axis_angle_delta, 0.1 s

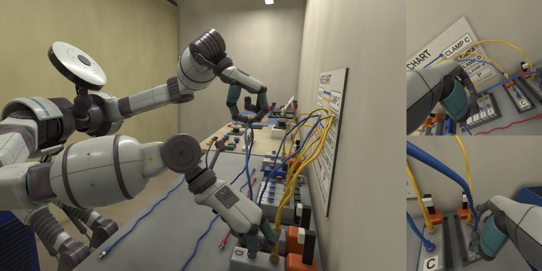R 981 -398 78, 23 32 -92, 81 -58 0, 0, tips 24 43 132, 34 70 136, 9 56 78. L 928 -164 308, 8 2 -100, -99 -7 -8, 0, tips 24 -47 134, 28 -66 136, 9 -56 78. Base. Camera 1027 -892 433, -30 93 -22, 95 32 1

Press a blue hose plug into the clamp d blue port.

right position: 0.0 0.0 -0.1; thumb: 0.0 -0.1 0.0; index: 0.2 0.1 0.0; middle: 0.0 0.0 0.0
left position: 0.0 0.0 0.0; thumb: 0.1 -0.9 -0.5; index: 0.1 0.8 -0.4; middle: 0.0 0.0 0.1
base: 0.0 0.0 0.0
